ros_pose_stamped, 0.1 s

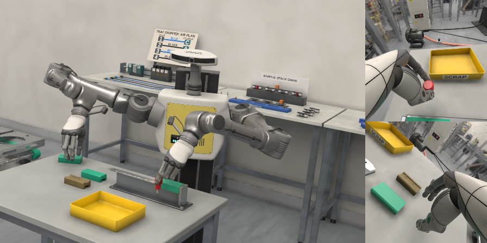R 509 -395 79, 6 3 -100, 98 -18 5, 54, tips 13 15 134, 25 86 136, 7 86 136, -11 44 71. L 739 -39 105, -2 -42 -91, -100 6 0, 10, tips 15 -32 134, 18 -68 135, 7 -49 67, -11 -47 60. Camera 2312 161 693, -97 -9 -24, -11 99 8
right_pose: {position: {x: 0.5093, y: -0.3951, z: 0.0787}, orientation: {x: 0.767, y: 0.641, z: 0.032, w: 0.006}}
right_gripper: {position: 0.0544}
right_thumb: {thumb_x: 0.0128, thumb_y: 0.0153, thumb_z: 0.1338}
right_index: {index_x: 0.0253, index_y: 0.0858, index_z: 0.1359}
right_middle: {middle_x: 0.0067, middle_y: 0.0861, middle_z: 0.1356}
right_ring: {ring_x: -0.0110, ring_y: 0.0437, ring_z: 0.0709}
left_pose: {position: {x: 0.7394, y: -0.0391, z: 0.1045}, orientation: {x: 0.671, y: -0.710, z: 0.147, w: 0.155}}
left_gripper: {position: 0.0102}
left_thumb: {thumb_x: 0.0155, thumb_y: -0.0319, thumb_z: 0.1340}
left_index: {index_x: 0.0184, index_y: -0.0679, index_z: 0.1354}
left_middle: {middle_x: 0.0071, middle_y: -0.0487, middle_z: 0.0675}
left_ring: {ring_x: -0.0111, ring_y: -0.0468, ring_z: 0.0601}

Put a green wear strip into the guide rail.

right_pose: {position: {x: 0.4680, y: -0.4121, z: 0.0777}, orientation: {x: 0.736, y: 0.675, z: -0.029, w: 0.045}}
right_gripper: {position: 0.0550}
right_thumb: {thumb_x: 0.0130, thumb_y: 0.0147, thumb_z: 0.1337}
right_index: {index_x: 0.0258, index_y: 0.0856, index_z: 0.1359}
right_middle: {middle_x: 0.0066, middle_y: 0.0859, middle_z: 0.1356}
right_ring: {ring_x: -0.0110, ring_y: 0.0437, ring_z: 0.0710}
left_pose: {position: {x: 0.7396, y: -0.0393, z: 0.1045}, orientation: {x: 0.672, y: -0.710, z: 0.147, w: 0.155}}
left_gripper: {position: 0.0000}
left_thumb: {thumb_x: 0.0155, thumb_y: -0.0539, thumb_z: 0.1270}
left_index: {index_x: 0.0196, index_y: -0.0478, index_z: 0.1278}
left_middle: {middle_x: 0.0071, middle_y: -0.0490, middle_z: 0.0676}
left_ring: {ring_x: -0.0111, ring_y: -0.0465, ring_z: 0.0601}
